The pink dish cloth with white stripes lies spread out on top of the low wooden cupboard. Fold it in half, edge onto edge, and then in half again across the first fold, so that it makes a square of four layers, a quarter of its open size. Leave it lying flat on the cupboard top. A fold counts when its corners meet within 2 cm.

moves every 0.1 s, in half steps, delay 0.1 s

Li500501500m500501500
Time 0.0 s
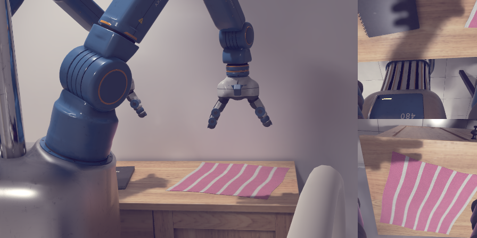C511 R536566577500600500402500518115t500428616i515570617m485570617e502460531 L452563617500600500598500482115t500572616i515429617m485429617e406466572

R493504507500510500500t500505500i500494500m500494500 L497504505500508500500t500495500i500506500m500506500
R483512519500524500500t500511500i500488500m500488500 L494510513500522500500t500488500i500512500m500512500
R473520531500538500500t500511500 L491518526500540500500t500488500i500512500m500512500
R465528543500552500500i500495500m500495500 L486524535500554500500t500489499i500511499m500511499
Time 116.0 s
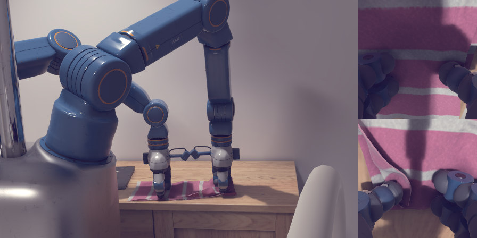C511 R525616600499600506505494600028t500474616i515525617m485525617e515494561 L481617602501600500495500400040t500533616i515469618m485469618e419517595

R497502494t500503501i500495500m500495500
R497502494501500496500t500503501
R497502492t500504500i500495500m500495500 Lt500501500
R497502492502500498500t500505500i500495500m500495500 Li500500501m500500501
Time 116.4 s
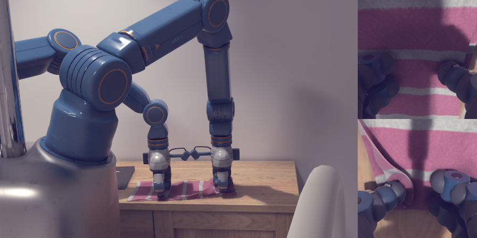C511 R525616600499600505505495600023t500477616i515522617m485522617e515494561 L481617601501600500495500400039t500531616i515470617m485470617e419517595

R497502492t500505500i500495500m500495500
R499500494499500496500t500505500i500495500m500495500
R499498496498500498500t500505500i500495500m500495500
R500498498498500498500t500505500i500493502m500493502
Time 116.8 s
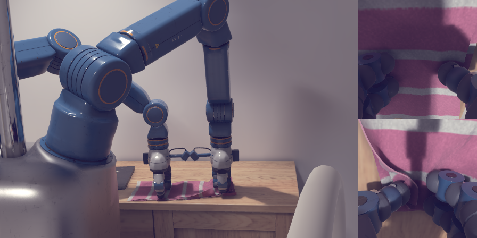C511 R525617598499600505505495600013t500481616i515517618m485518618e514493561 L481617602501600500495500400040t500532616i515469618m485470618e419517595

R502500498498500498500t500505500i500493502m500493502 Lt500501500
R500500498t500505500i500492501m500492501
Rt500505500i500493499m500493499
Rt500505500i500494498m500494498 L500502498500500502500m500499500
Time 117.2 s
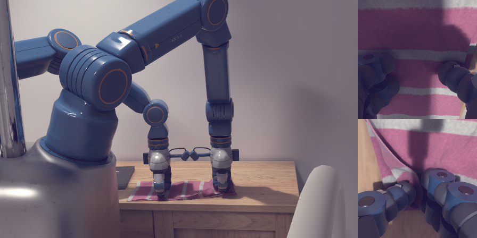C511 R525616598500600504505496600002t500487616i515512621m485512621e514493562 L481617602501600500495500400040t500532616i515470618m485470618e419517595

Rt500505500i500495498
Rt500506500
hold
hold
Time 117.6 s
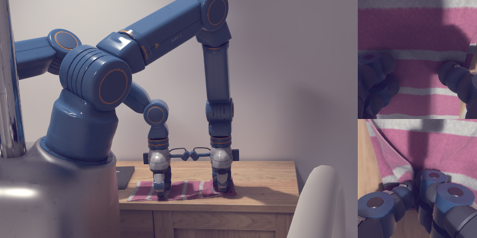C511 R525616598500600504505496600000t500492617i515508620m485508619e514493561 L481617602501600500495500400040t500532616i515470618m485470618e419517595

Rt500502499m500501501
Rt500503498i500501500 Lt500501501m499499500
R500498500t500507496i500498499m500497499 Li500500499m499499499
R500496500t500511493i499494497m500494497
R500492500t500513492i499492496m500492496
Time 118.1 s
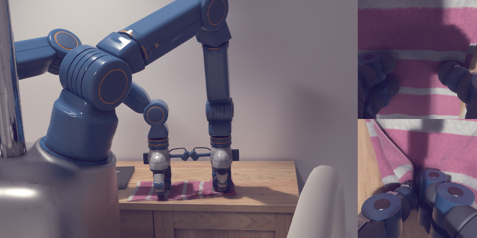C511 R525616598500600504505496600000t500493617i516508620m484509620e514493561 L481617602501600500495500400040t500532616i515470618m485469617e419517595

R500484500 Lm500500501
R500480500t500511493 Li500500501
R500478500
R500480500 L500502500
